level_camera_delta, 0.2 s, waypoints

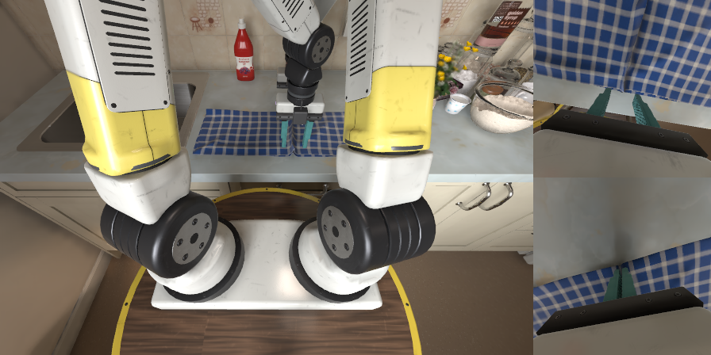R 88 462 663, 0 100 0, 100 0 -5, 4. L 80 427 460, 0 100 2, 100 0 -4, 48. Head 0 52. Camera 1395, 0 79 61, 100 0 0

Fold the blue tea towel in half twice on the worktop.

R500500500500500500498 L500501494497500500500
